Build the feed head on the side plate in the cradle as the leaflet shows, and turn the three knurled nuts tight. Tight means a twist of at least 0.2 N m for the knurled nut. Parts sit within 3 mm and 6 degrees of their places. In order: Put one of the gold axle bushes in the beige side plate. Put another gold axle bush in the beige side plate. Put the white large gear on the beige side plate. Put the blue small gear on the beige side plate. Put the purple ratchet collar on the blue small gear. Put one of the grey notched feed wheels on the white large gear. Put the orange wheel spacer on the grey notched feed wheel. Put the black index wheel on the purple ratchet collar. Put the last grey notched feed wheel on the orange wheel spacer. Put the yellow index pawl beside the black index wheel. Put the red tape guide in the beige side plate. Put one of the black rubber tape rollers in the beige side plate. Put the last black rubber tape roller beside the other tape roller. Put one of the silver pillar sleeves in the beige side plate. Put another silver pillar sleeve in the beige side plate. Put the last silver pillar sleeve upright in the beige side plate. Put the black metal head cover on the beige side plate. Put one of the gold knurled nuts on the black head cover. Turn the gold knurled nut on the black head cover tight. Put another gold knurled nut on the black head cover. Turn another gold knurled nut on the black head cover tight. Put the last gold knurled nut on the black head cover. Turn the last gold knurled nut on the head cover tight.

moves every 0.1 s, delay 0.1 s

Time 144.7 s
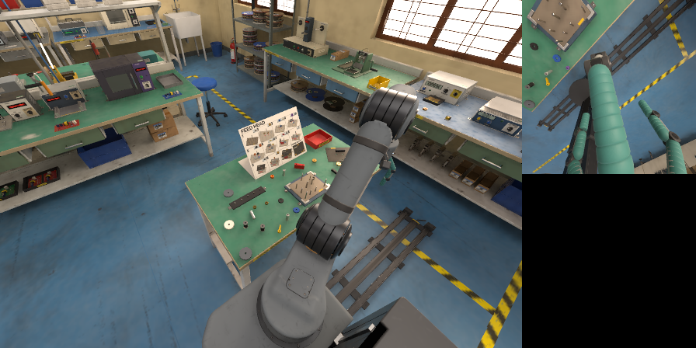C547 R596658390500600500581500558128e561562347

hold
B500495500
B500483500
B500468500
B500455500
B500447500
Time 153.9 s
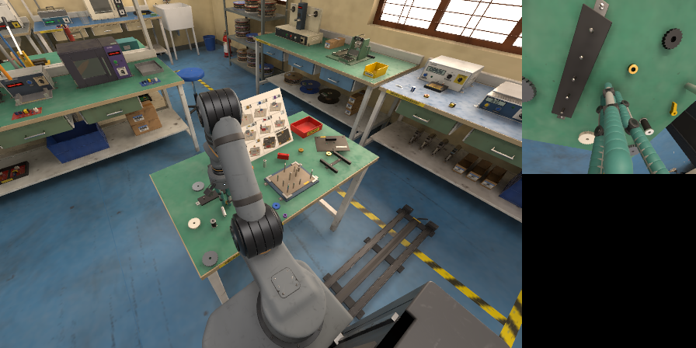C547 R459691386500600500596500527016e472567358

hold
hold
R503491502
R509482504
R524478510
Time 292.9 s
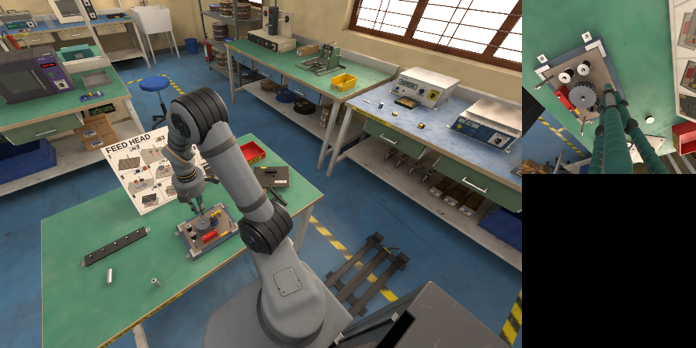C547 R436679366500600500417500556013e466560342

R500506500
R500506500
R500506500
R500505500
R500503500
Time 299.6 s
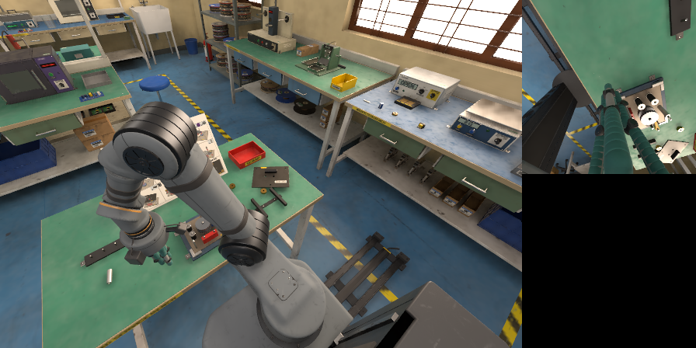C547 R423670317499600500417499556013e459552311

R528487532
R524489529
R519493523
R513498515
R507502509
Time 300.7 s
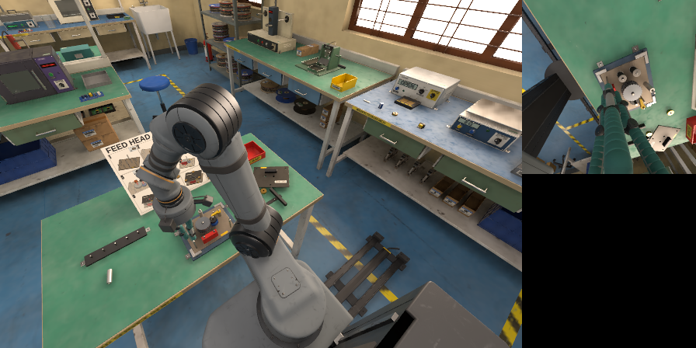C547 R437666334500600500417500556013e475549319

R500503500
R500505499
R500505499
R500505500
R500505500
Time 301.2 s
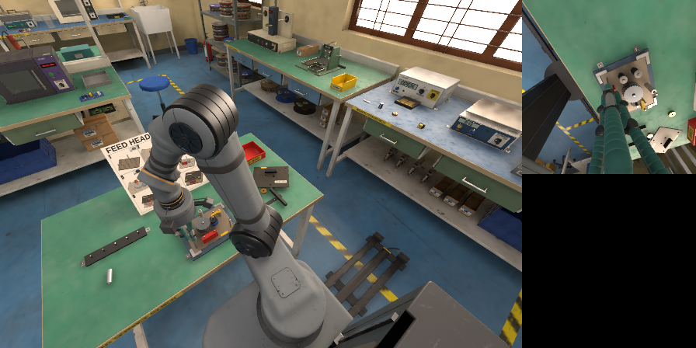C547 R437668334500600500417500556013e474549320

R501506500
R500506500
R500506501
R499505501
R500505500
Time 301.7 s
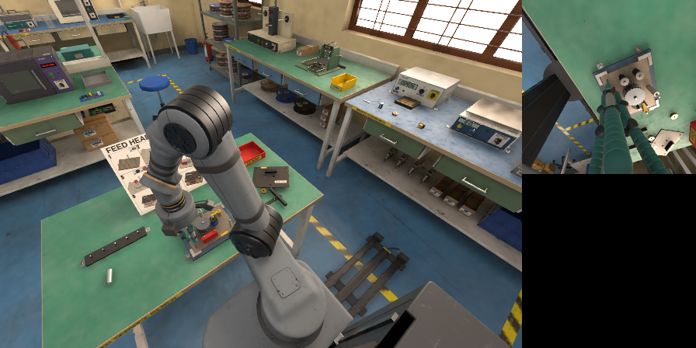C547 R437671334500600500417500556013e471550321

R500505500
R500506500
R500506500
R500505500
R500505500
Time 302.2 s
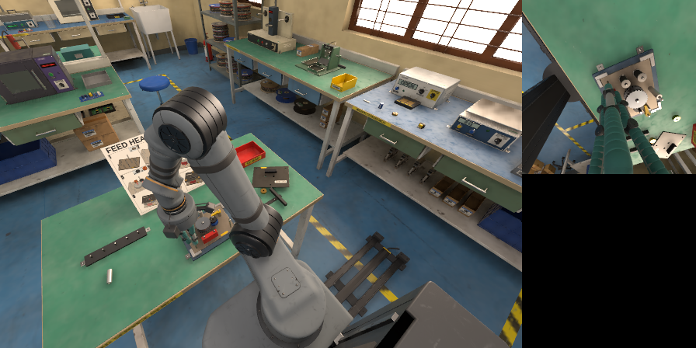C547 R437674334500600500417500556013e469551322

R500506500
R500506500
R500505500
R500505500
R500505500
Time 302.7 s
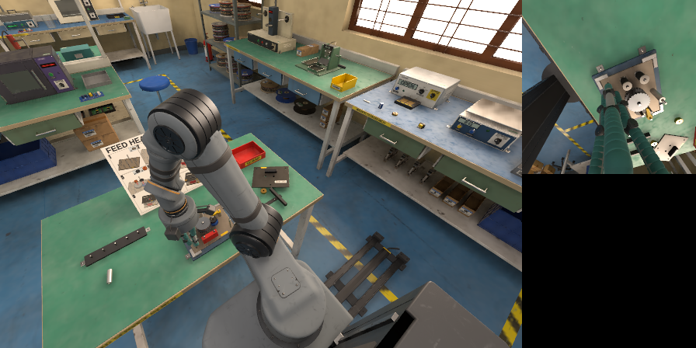C547 R437677334500600500417500556013e466552323

R500505500
R500506500
R500506500
R500505500e499505504
R500505500e501505504
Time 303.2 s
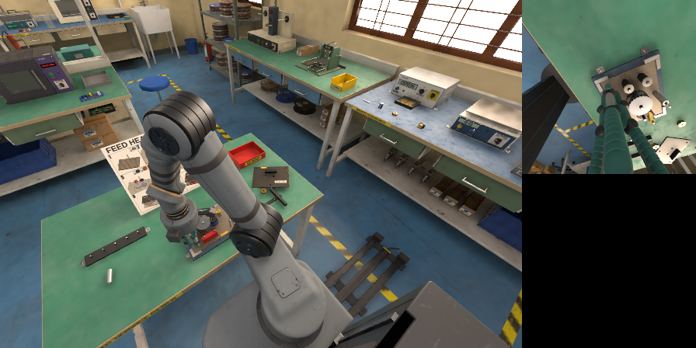C547 R437680334500600500417500556013e463554324

R500505500
R500504500
hold
hold
R500501500499500500514
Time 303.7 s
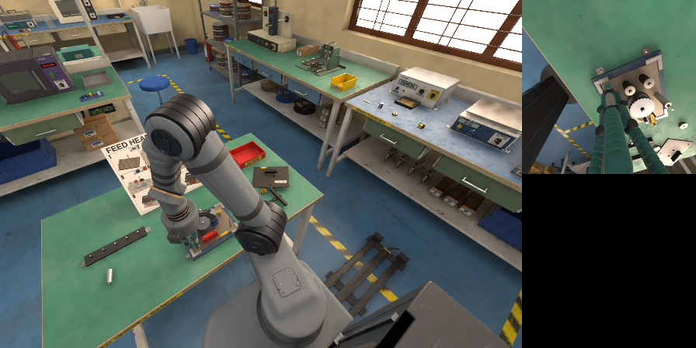C547 R437682334500600500417500556013e463555325

R500501500499500500507
hold
hold
R500498500
R500490500
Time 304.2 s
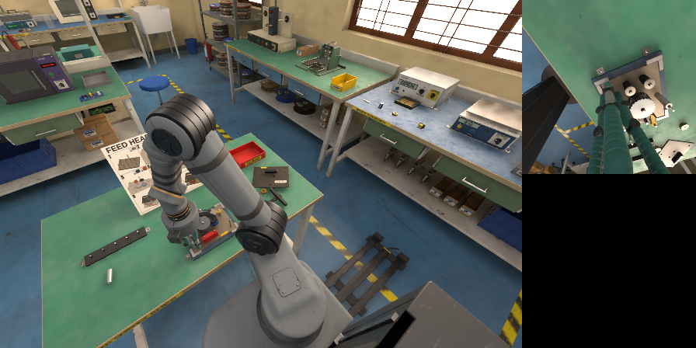C547 R437682334500600499417500556020e463556325

R499481500501500500500
R494473497502500500500
R487472494504498499504
R477482490507495499500
R468496486510494499500
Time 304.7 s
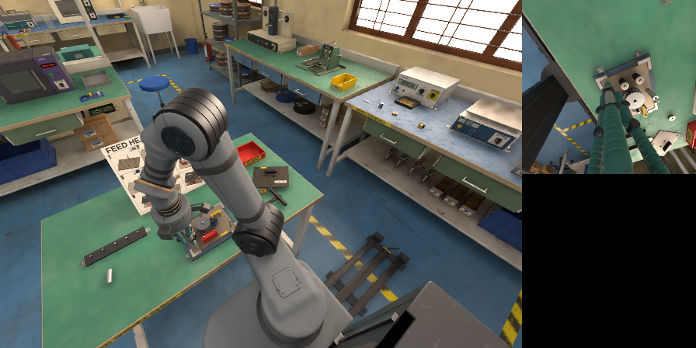C547 R433670332500600504416498554021e469551320

R464503484512493500500
R464505485513492500500
R465504485513492501500
R465503484513493502500
R464504484513493502504
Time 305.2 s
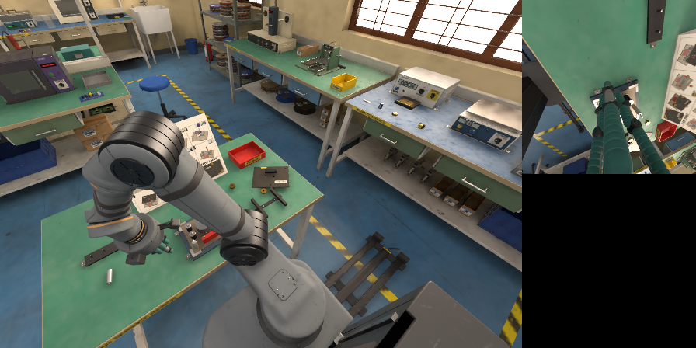C547 R415672324498597525409487540024e455554308

R465505484513492502500
R465504484513492502500
R465504484512493503500
R464504485512493504500
R463505485512492504500
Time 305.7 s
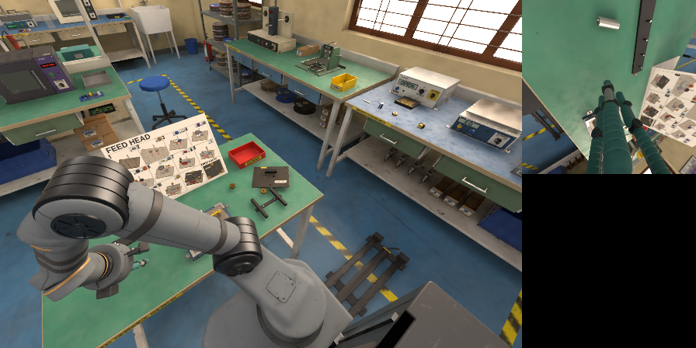C547 R398674317491589544406478526028e439561292

R464505484512492504500
R464505483512492504505
R465505483512492504500
R467506485511492505500
R473507488508494504500
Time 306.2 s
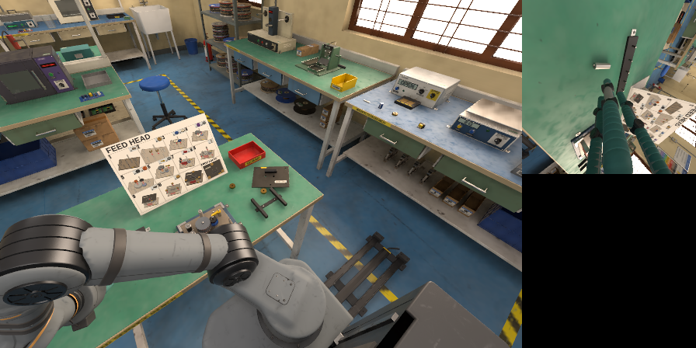C547 R377677307477576561406468505033e427572277

R483508492505497502500
R492505497
R497502499
R500500501500499501503
hold
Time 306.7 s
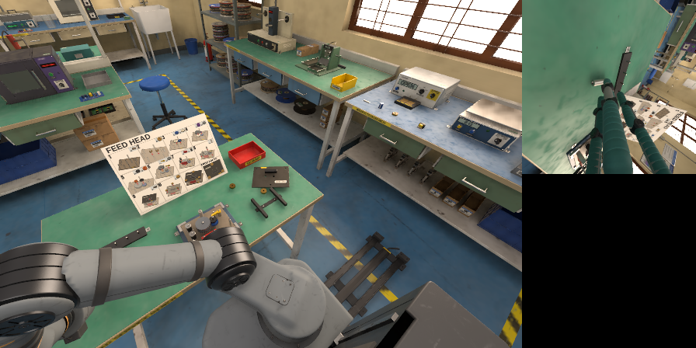C547 R370679304473571565406465499033e422580270

R500500500500500500497
hold
hold
hold
hold
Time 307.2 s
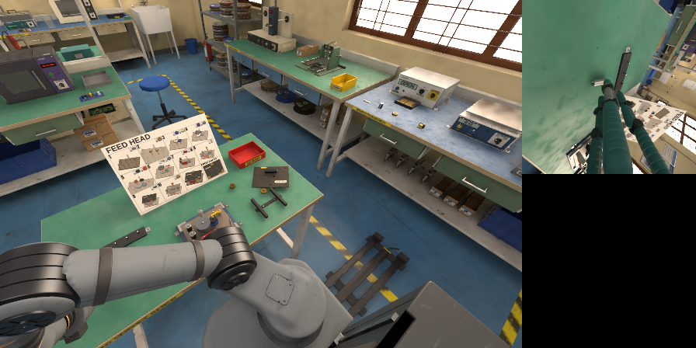C547 R370679304472571565406465499030e422579270

R500499500500504500500
R499498500500509500500
R498498500500512500500
R499499500500513500500
R500499500500513500500
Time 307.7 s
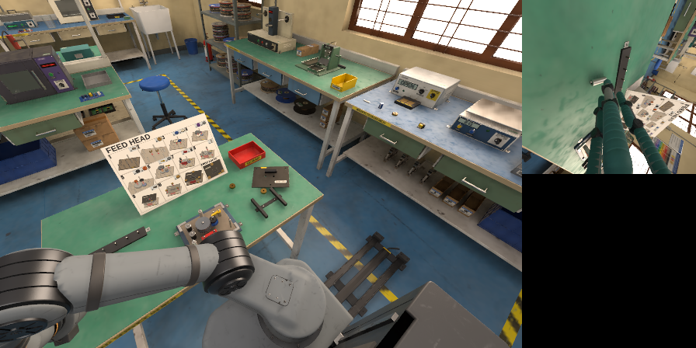C547 R370678304482571568407465512030e420581269

R500499500500512500500
R497501500500508500500
R496504500500504500500
hold
R499501500
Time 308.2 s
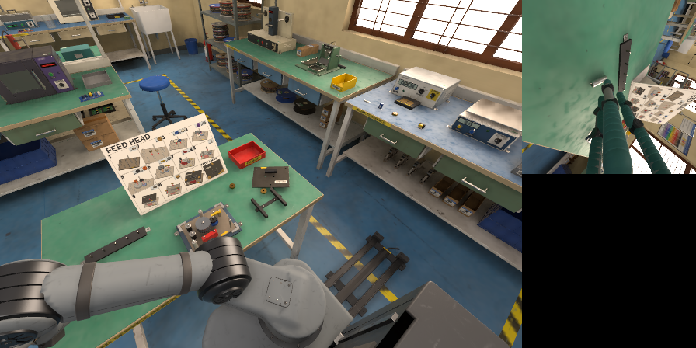C547 R369679304493571570410465526030e415586267

hold
hold
R500503503500494500500
R501506505500488500500
R503508506500485501500
R502509505500484500500
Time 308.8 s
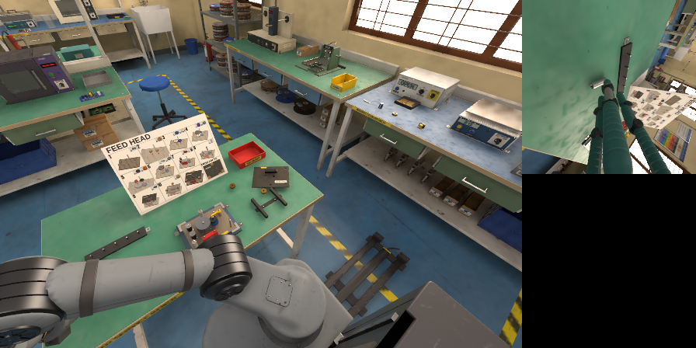C547 R369681305487571569408465518030e416585269

R501510504500486500500
R500511503500489500500
R499512502
R499511502
R499510502
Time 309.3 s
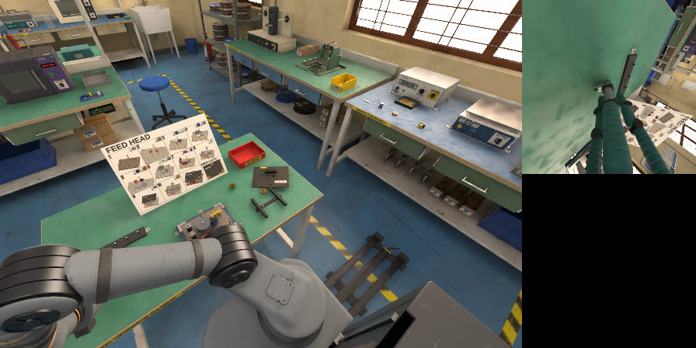C547 R369686307471570565407464497030e419585271

R499508502
R500504501
R500502500499499500490
R500502500500499500490
R500502501500500500490
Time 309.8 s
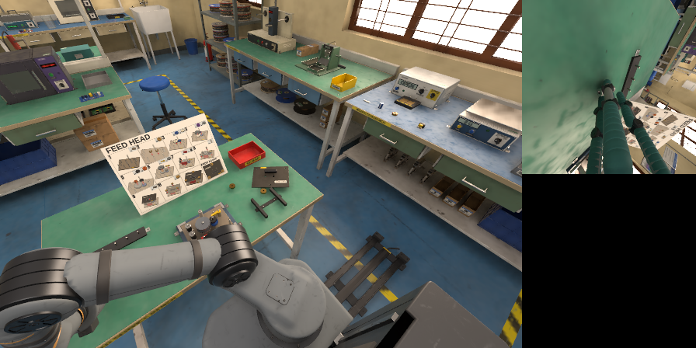C547 R369689308471571565407464497030e418587272

R499501500500500500481
hold
hold
hold
hold
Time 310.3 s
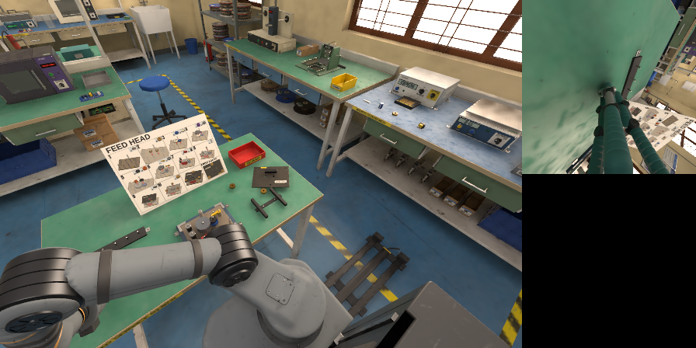C547 R369689308471571565407464497018e419587272

hold
hold
hold
hold
R500496500
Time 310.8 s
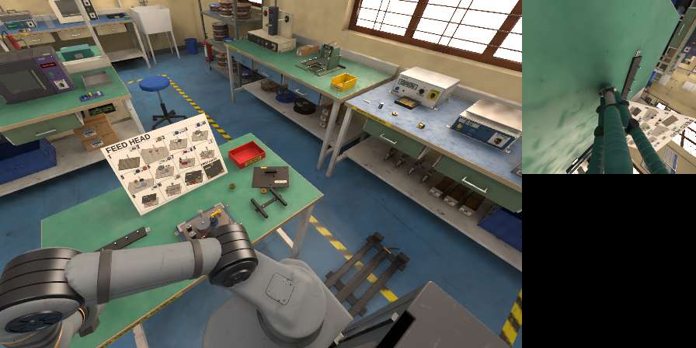C547 R369689308471571565407464497017e419587272

R500492500499501501500
R500491499497507506500
R499492499494513512500
R498492498492518518500
R498493498490522521500
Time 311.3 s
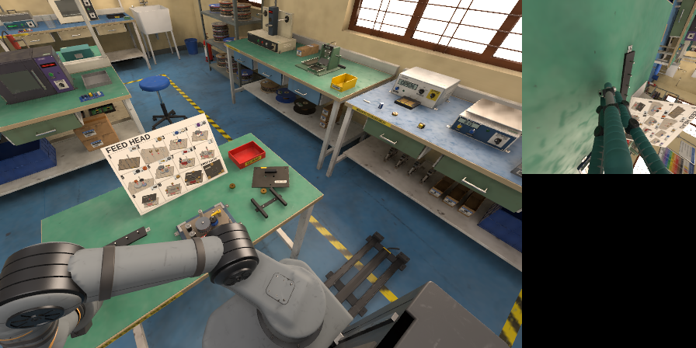C547 R369685308471571564413453512017e420584273

R498494497488525525500
R497494498487527527500
R497494499485530529500
R498494499484532531500
R498495499483533533500
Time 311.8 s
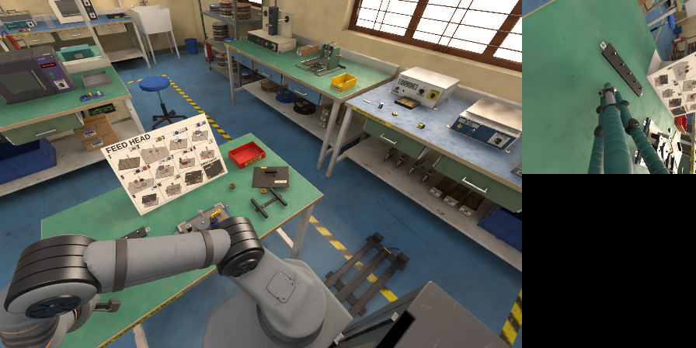C547 R367682306468571563462430560017e424584275

R499496500482534533500
R500497501481534533500
R501498501480534533500
R502499501480533532500
R502501501481532530500
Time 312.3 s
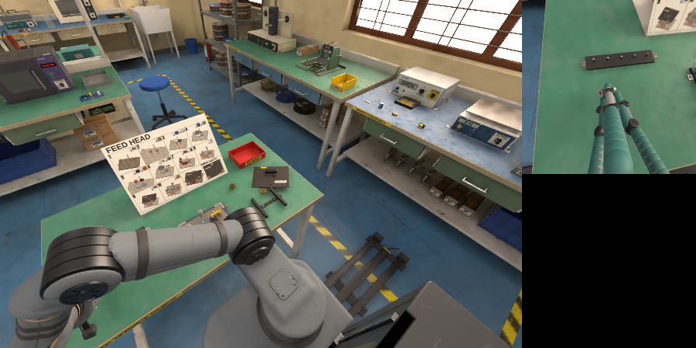C547 R367680306463571560547459578017e430585280

R503503501481531529500
R504505502482529527500
R504506501484526524500
R504507501485524521500
R503508500487520518500
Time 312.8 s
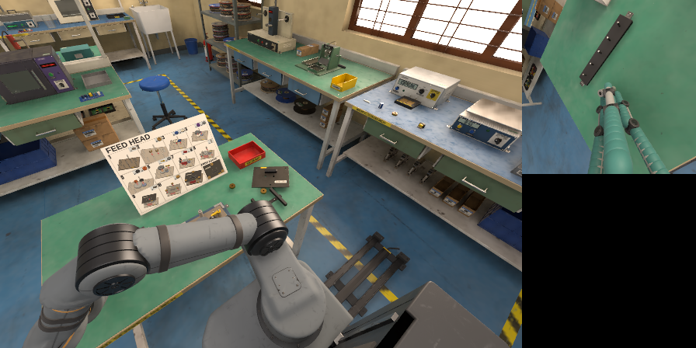C547 R369682307460571558589516543017e437589283

R503508501490515514500
R502505500494509508500
hold
hold
hold
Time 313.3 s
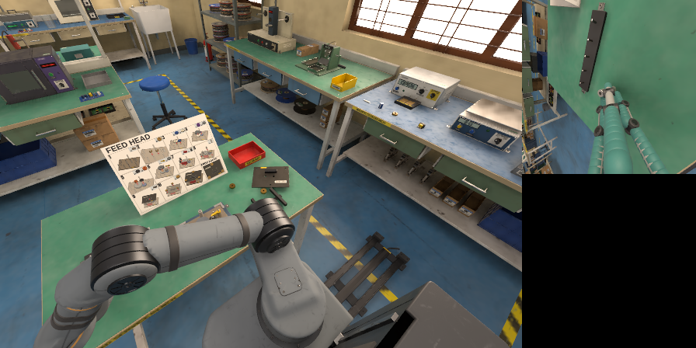C547 R370685307459571557591535522017e440593284

hold
R500501500
R500503500
R500503501500500501500
R500503501
R500502500
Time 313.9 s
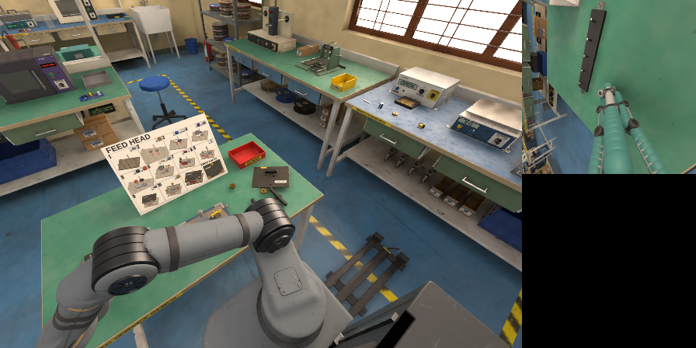C547 R370686307458571557591536522017e440594284

R500502500
R500502500
R500503501
hold
R500500500
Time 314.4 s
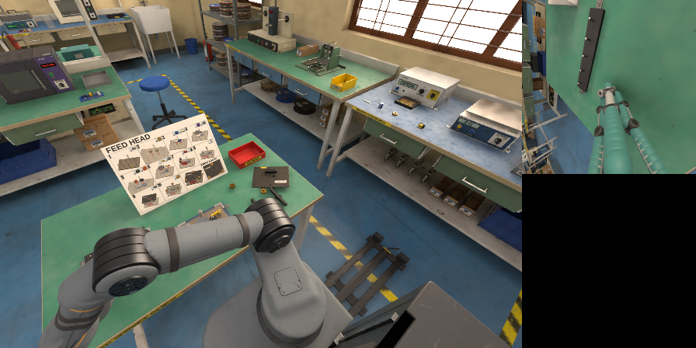C547 R370687307458571557591536522017e439594284

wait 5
R500500500500500500514
R500500500500500500513
hold
hold
R500500500
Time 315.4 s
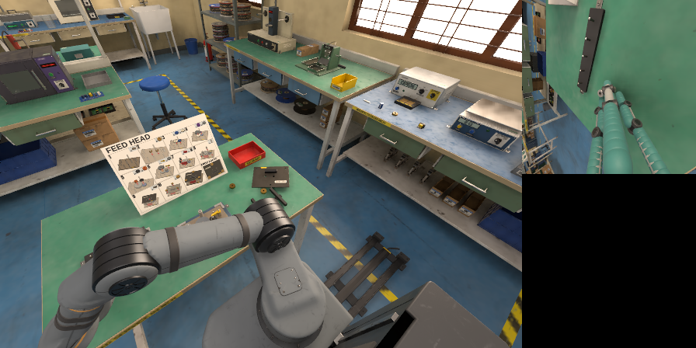C547 R370687307458571557591536522030e439594284

R502497498
R504493494
R507486491
R508481489500500499500
R504484495495500495500
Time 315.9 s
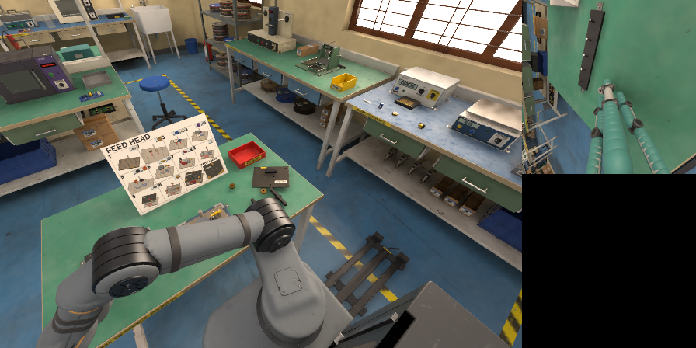C547 R372684305458571557591536522030e441592283

R498491503489499490500
R495496508484498486500
R495497507480498484500
R494495506478498483500
R494494506478497483500
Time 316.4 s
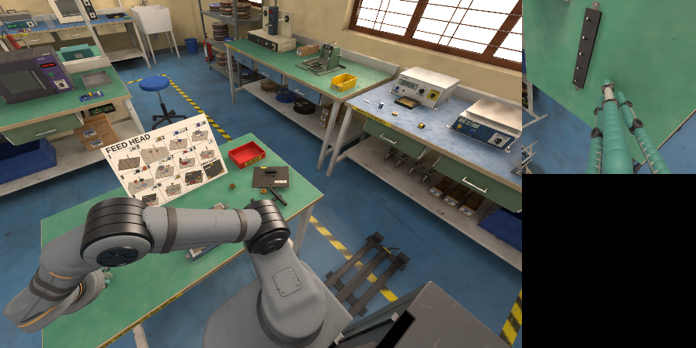C547 R372679306472588539596522518030e438581293

R495496506478497484500
R495496506478497485500
R494498506483498489500
R494500506491499494500
R496501504497499498500
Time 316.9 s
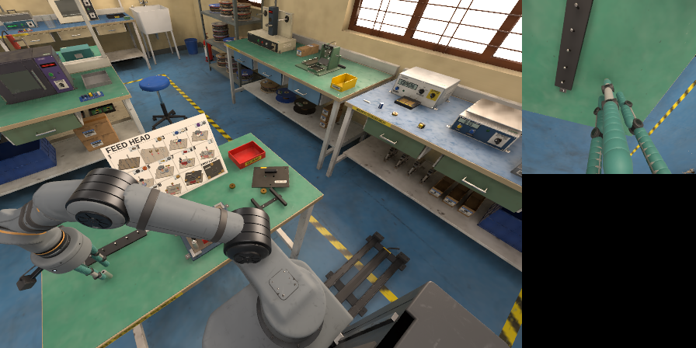C547 R369676309498600503598502518030e426582307

hold
hold
hold
hold
R500506500
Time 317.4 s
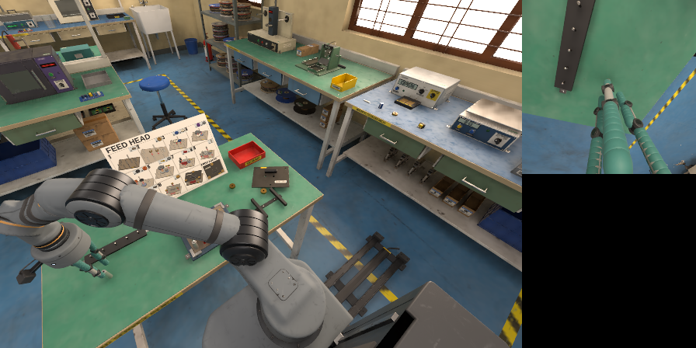C547 R368677310500600500598500519030e424583309

R500513500
R501517500
R501517500
R500514500
R500510500
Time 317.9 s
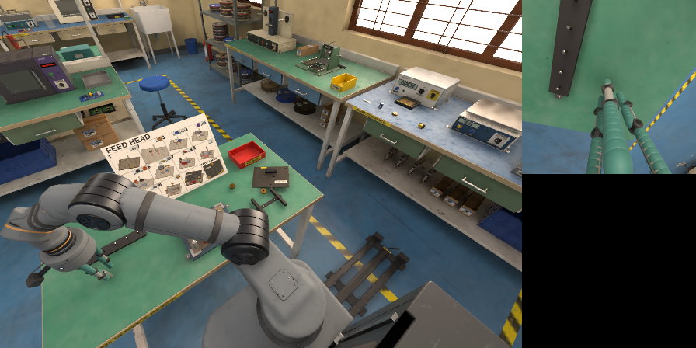C547 R368684310500600500598500519030e423586309

R500505500
hold
hold
R500500500500500500477
hold
hold
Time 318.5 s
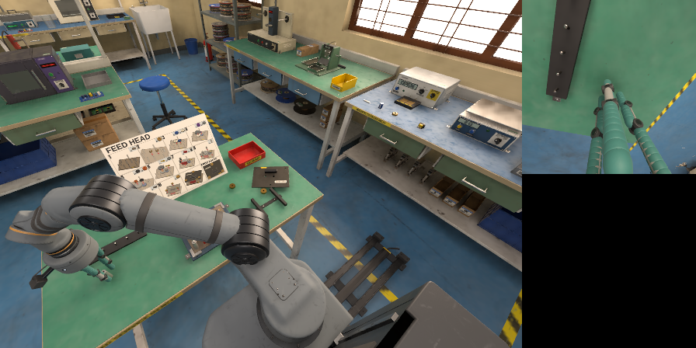C547 R368686310500600500598500519030e422588309

hold
hold
hold
hold
hold
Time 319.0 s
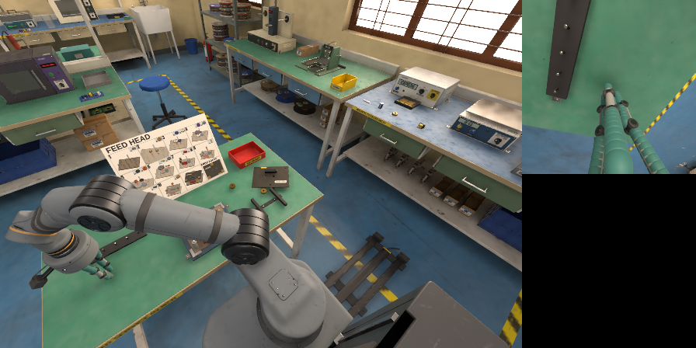C547 R368686310500600500598500519013e422588309

hold
hold
R503491502
R508482504
R522478510
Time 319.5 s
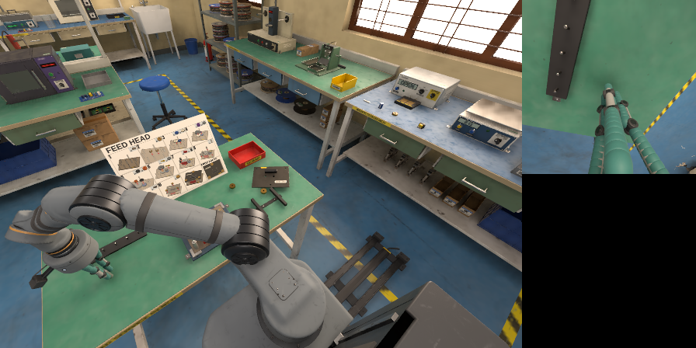C547 R369685310500600500598500519013e423587309

R536480516
R544484520
R547487521
R547490521
R548491521
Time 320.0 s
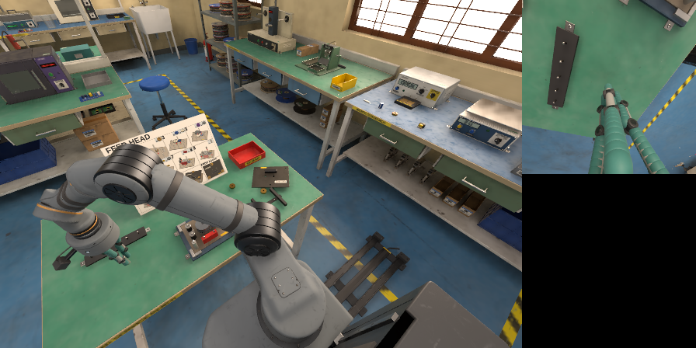C547 R387675319498600500598501519013e440573316

R550492522
R549492523
R549492523
R548492522e539487512
R548493522e539489511
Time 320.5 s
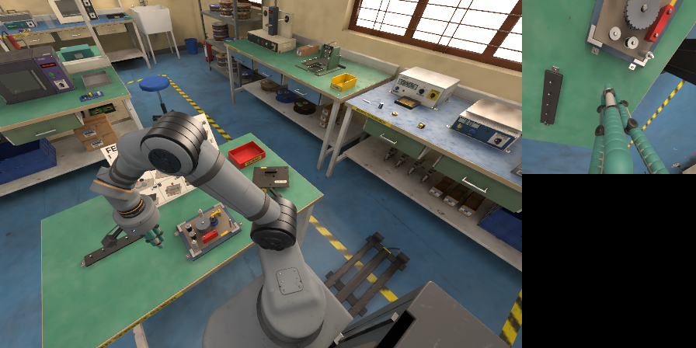C547 R413670331499600500598501519013e461562323

R548493522
R548493522
R549493522
R549494522
R548494522
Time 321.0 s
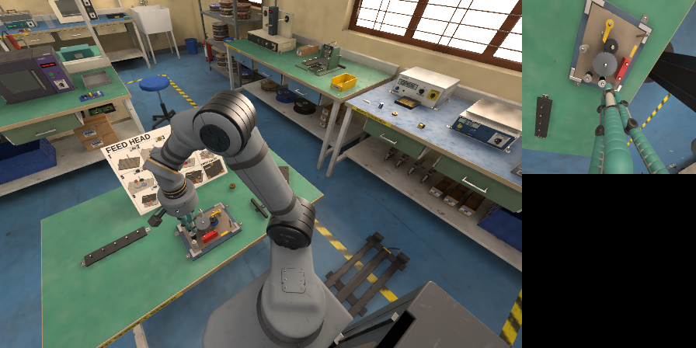C547 R439666343499600500598501519013e483555328

R546495521
R543497519
R534499515
R523501511
R512503506
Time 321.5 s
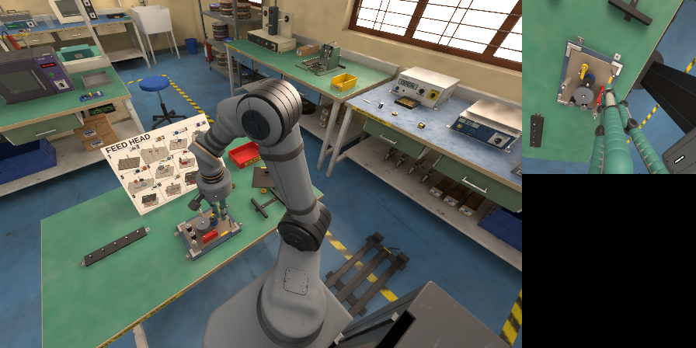C547 R462664353499600500598501519013e500551330

R505504503
R502503501
hold
hold
hold
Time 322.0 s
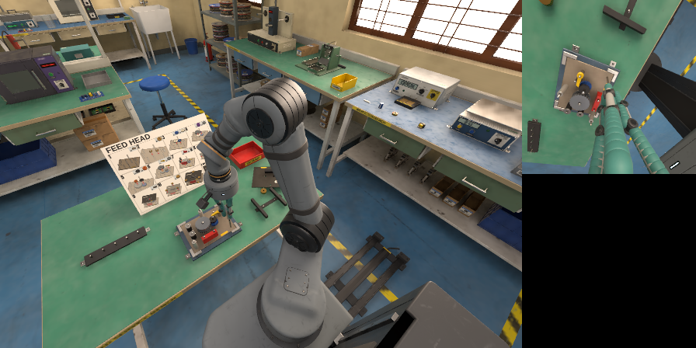C547 R466666355500600500598500519013e502551331

R500501500
R500502500
R500503500
R500504500
R500505499
R500506500
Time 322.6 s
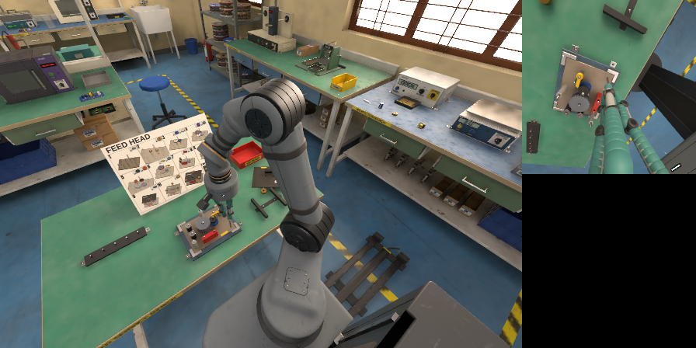C547 R466667355500600500598500519013e501552331

R500506500
R500506500
R500505500
R500505500
R501506500
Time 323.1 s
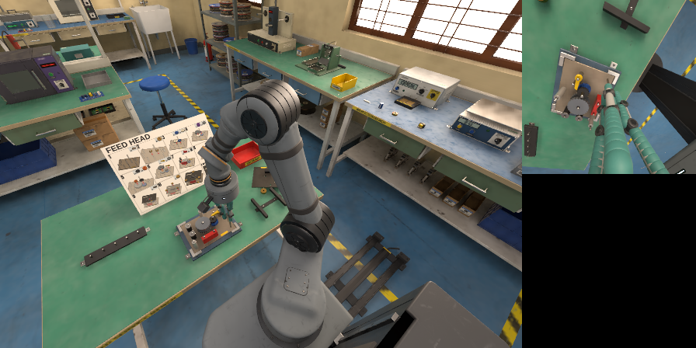C547 R466670355500600500598500519013e499553332

R501506500
R500505500
R500505500
R500505500
R500505500
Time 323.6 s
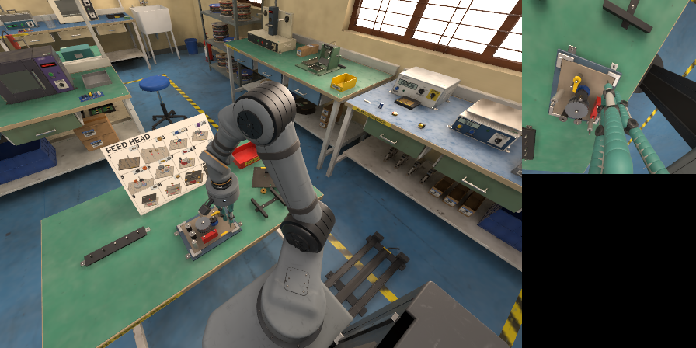C547 R466673355500600500598500519013e498554334

R500506500
R500506500
R500506500
R500506500
R500506500
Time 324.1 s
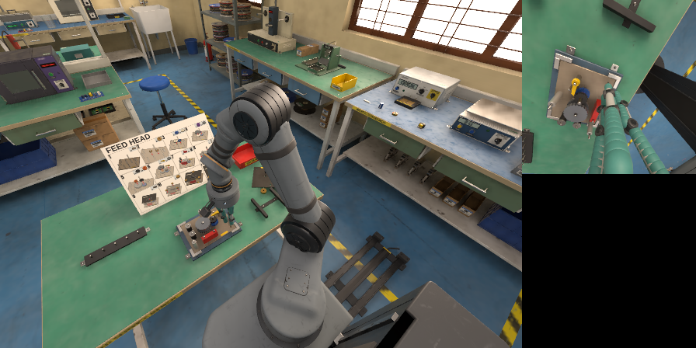C547 R466677355500600500598500519013e496555335

R500505500
R500505500
R500505500
R500506500
R500506500
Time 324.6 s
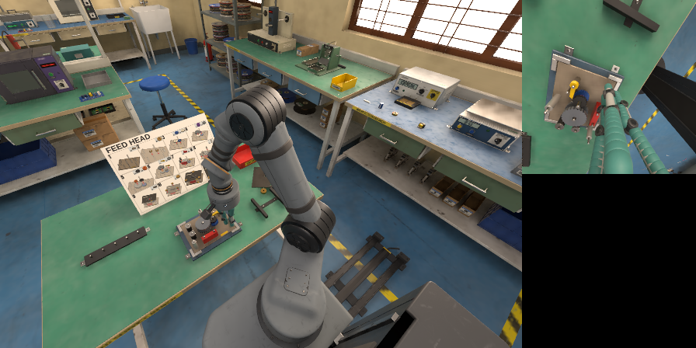C547 R466680355500600500598500519013e494556336

R500505500
R500505500
R500504500
hold
R500502500
hold
